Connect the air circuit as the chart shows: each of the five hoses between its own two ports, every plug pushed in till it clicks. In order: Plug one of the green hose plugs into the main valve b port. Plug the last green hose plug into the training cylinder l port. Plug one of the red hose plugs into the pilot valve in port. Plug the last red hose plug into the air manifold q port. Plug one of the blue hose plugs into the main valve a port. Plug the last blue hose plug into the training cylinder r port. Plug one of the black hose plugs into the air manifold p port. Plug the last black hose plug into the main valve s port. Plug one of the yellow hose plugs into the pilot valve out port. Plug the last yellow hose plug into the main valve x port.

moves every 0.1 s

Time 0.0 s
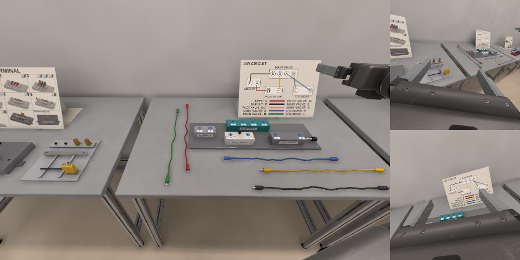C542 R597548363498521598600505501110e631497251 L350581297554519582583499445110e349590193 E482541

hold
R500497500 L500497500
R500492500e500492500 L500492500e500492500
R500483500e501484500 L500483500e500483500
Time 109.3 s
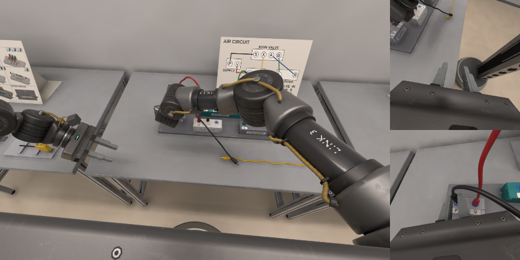C555 R470646383487563576598500518014e536572320 L432632315577564495493500400034e346558271 E505554

R500508500e501511498
R500508499e504510499
R500509500
R501510501
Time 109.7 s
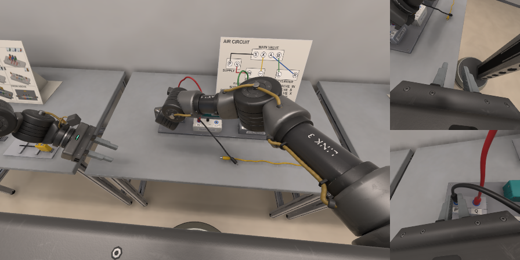C555 R470649384486563577598500518014e537576320 L432632316577564495493500400034e345558272 E505554

R501512500
R500514501
R500515501
R500517501e500510497
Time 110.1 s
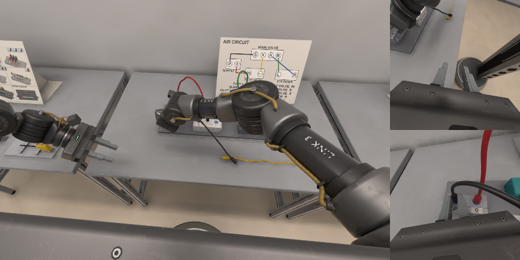C555 R469652384486561578598500518014e536578319 L432632316577564495493500400034e345558272 E505554

Re501511497
hold
R500508501
R500504501
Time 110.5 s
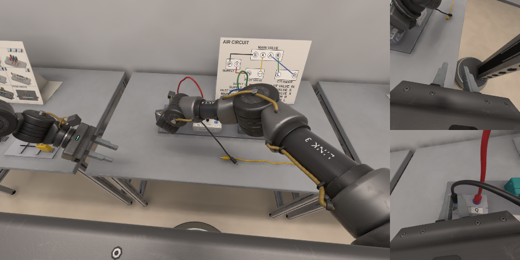C555 R469652384486561578598500518014e537580319 L432632316577564495493500400034e345558272 E505554

R500503501
hold
hold
R500501500
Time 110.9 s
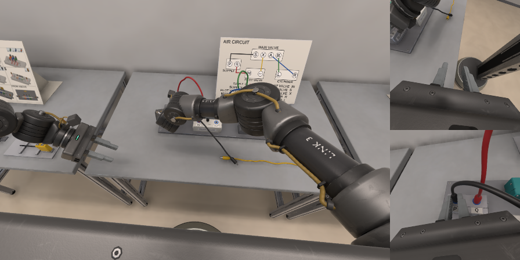C555 R470652384486562577598500518014e537580319 L432632316577564495493500400034e345558272 E505554

R500499500
R500498500
hold
hold
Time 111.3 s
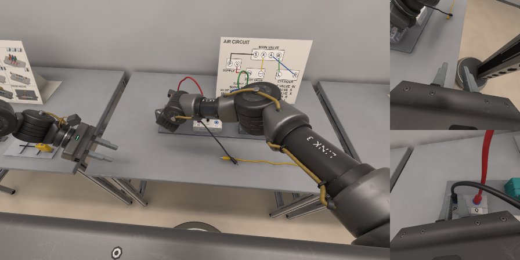C555 R470652384486563576598500518014e537579319 L432632315577564495493500400034e346558271 E505554

R500499500500500500512
R501500500500500500521
hold
hold
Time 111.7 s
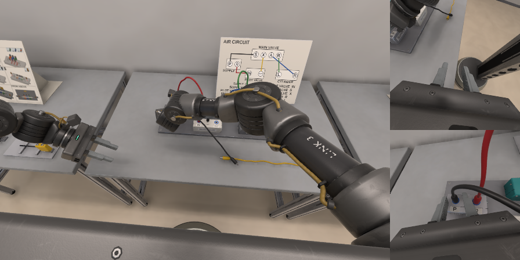C555 R470652384486563576598500518035e537579319 L432632315577564495493500400034e346558272 E505554

hold
R500499498
R501493491
R503483483
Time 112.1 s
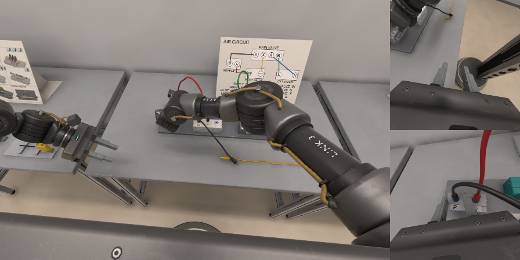C555 R470650381486563576598500518035e538579319 L432632315577564495493500400034e346558271 E505554

R505470477
R506462475500500499500e515492506
R509466477498498497500
R513477479495495494500
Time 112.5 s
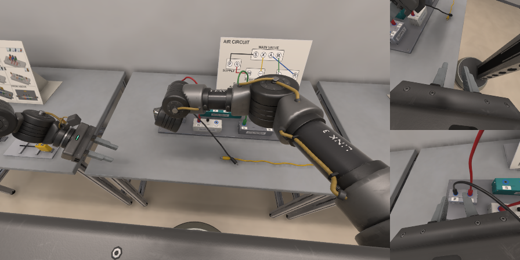C555 R473637372486565575598498520035e544575322 L432632315577564495493500400034e346558272 E505554

R522494479489489488500
R531508478483485483491
R542513474478483481500e522475508
R550511469476483480500e522459509
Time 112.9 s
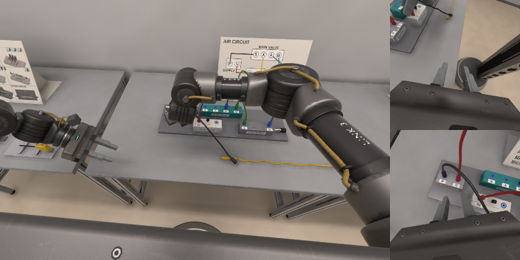C555 R486639362488583555589484542026e552570324 L432632315577564495493500400034e346558271 E505554

R556508465475484481500e522451507
R559505462474486482500e519448504
R561504461474488483500e518450501
R563504461474490484500e518461499
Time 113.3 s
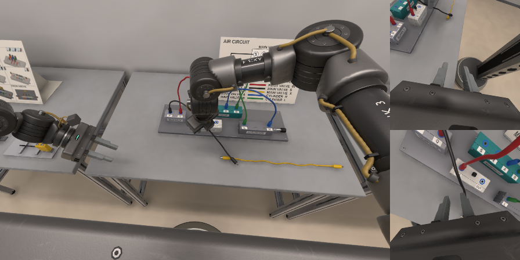C555 R509642348503597524575482564026e561551326 L432632315577564495493500400034e346558272 E505554

R561506460474492486500e516471498
R557509461475493488500e518487499
R550510465478495491500e516498499
R542511469481497492500e514506500
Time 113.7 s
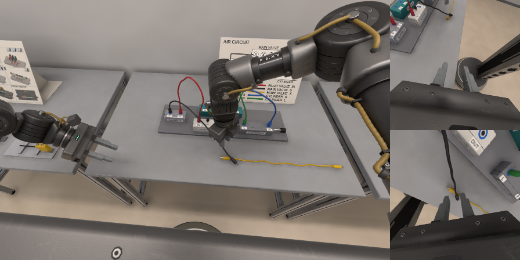C555 R530645333517598495567493574026e568544326 L432632315577564495493500400034e345558272 E505554

R532511476485498494500
R522509482488499496500
R513506490
R506502496497500499500
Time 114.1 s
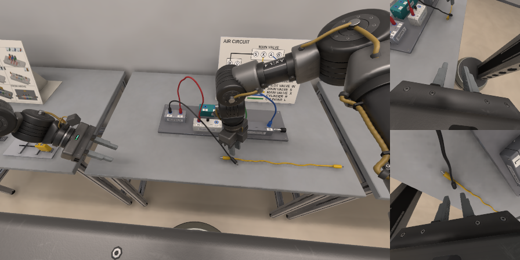C555 R538648327521596482566500575026e571547326 L432632315577564495493500400034e345558271 E505554

R501500499
hold
hold
hold
hold
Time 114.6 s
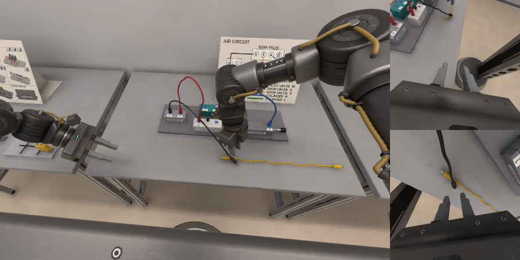C555 R538648327522596481566500575026e571547326 L432632315577564495493500400034e346558271 E505554

R501512499
R502525498500501500500
R503534497
R503534497500501500500
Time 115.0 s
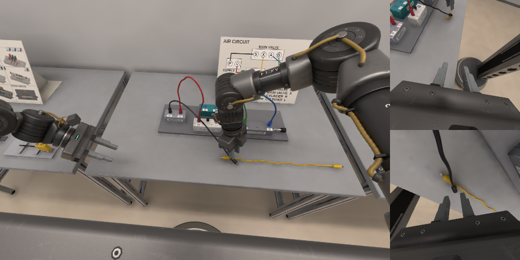C555 R539656327522596481566500575026e571553326 L432632315577564495493500400034e346558271 E505554

R503529497
R502521497
R502511499
hold
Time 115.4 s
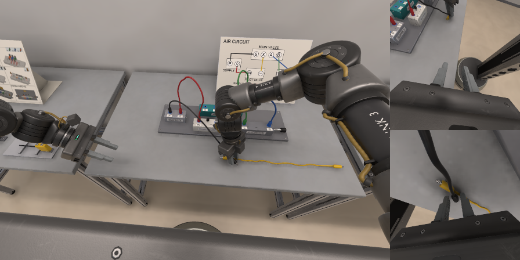C555 R540665325522596481567500574026e570560326 L432632315577564495493500400034e345558271 E505554

hold
R500500500500501500475
hold
hold
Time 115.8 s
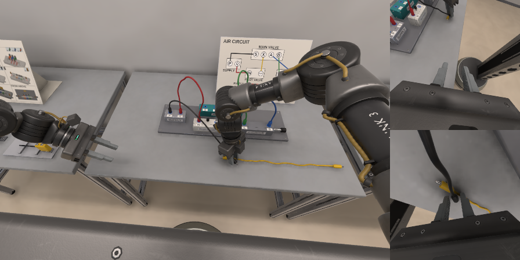C555 R540665326521596481567500574023e570560326 L432632315577564495493500400034e346558271 E505554

hold
hold
hold
hold
hold
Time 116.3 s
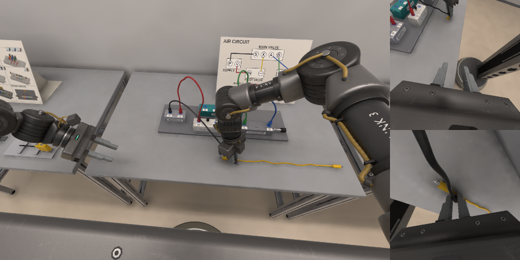C555 R540665326521596481567500574014e570560326 L432632315577564495493500400034e345558271 E505554

R497490501
R493478503
R488465506502500501500
R485458507504501502500
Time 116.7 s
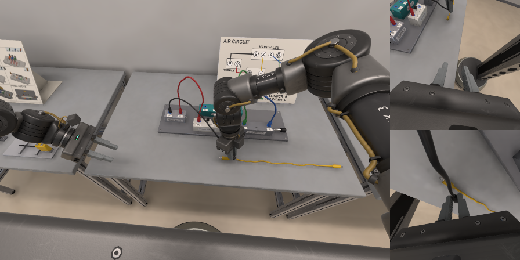C555 R536656327520596483567499574014e570555326 L432632315577564495493500400034e345558271 E505554

R481451510511503505500
R476449513517506509500e512457495
R471453516522507512500e511462494
R467461518524508514500
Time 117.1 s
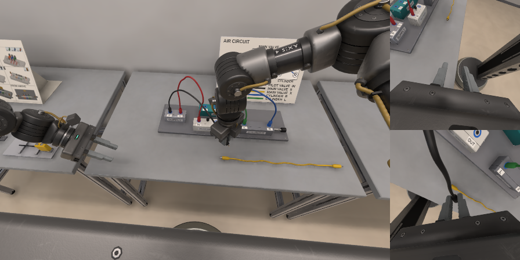C555 R528638332510600502573492568014e573539325 L432631315577564495493500400034e345558271 E505554

R463475522523508515500
R462488528522508515500
R469497538522507516500
R479500548523507518500
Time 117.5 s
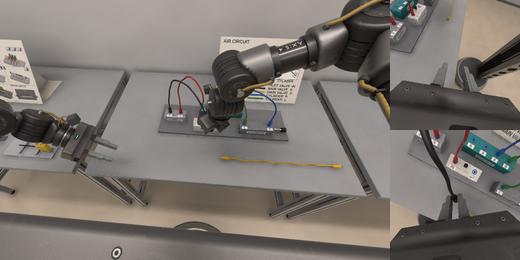C555 R514631343491594532582488557014e574538324 L432631315577564495493500400034e346558271 E505554

R494501555523507520500
R505502558523507520500e546535495
R512505556521506519500e549538492
R514508553518505516500e544538491
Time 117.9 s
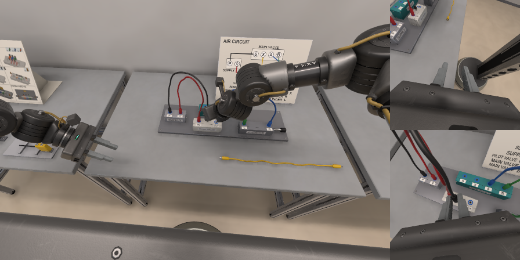C555 R513633367471573562589497545014e588551323 L432632315577564495493500400034e345558271 E505554

R513513544512503510500
R511518535507501505500
R507520523
R505519513
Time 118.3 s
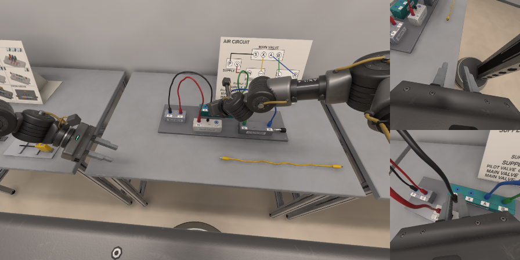C555 R517639380467566568590500543014e596561321 L432632315577564495493500400034e346558271 E505554

R503513506
hold
hold
hold
hold
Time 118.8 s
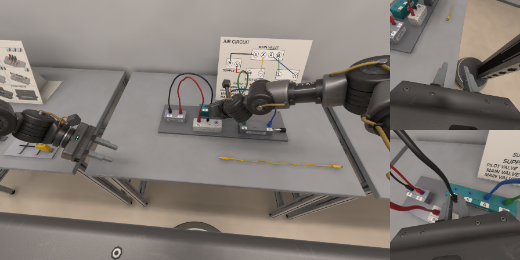C555 R517641381467565568590499543014e595564321 L432632315577564495493500400034e346558272 E505554

R494505514498501501500
R488510527496502501500
R485511532496502500500
R487510527
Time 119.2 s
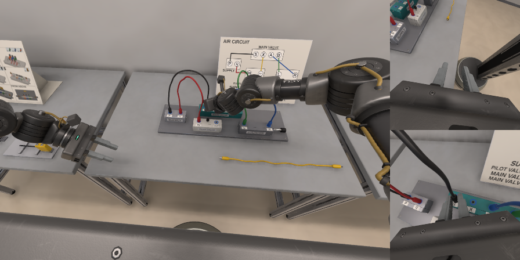C555 R513645389468568566591502542014e588566323 L432632315577564495493500400034e345558271 E505554

R492509516
R498509506
R501508500
R501508499
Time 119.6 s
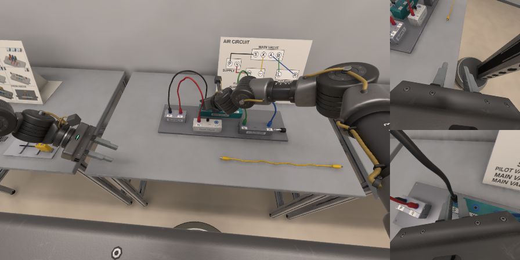C555 R511649393468568566591502542014e583569323 L432632316577564495493500400034e345558272 E505554

R500509500
R500510500
R500512500
R500514500
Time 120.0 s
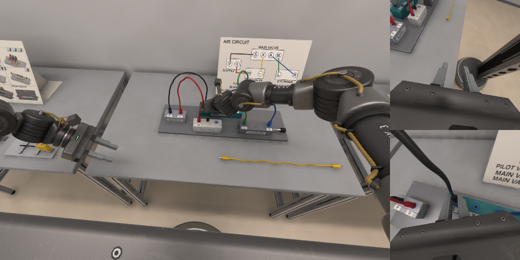C555 R512651394469567567591502541014e583572324 L432632316577564495493500400034e345558272 E505554

R500515500
R500517500
R500517501498499499500
R500513500
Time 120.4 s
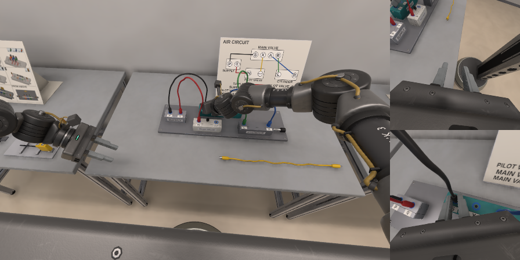C555 R511652394468566568591502541014e583573324 L432632316577564495493500400034e345558273 E505554

R500509500
R500504500
hold
hold
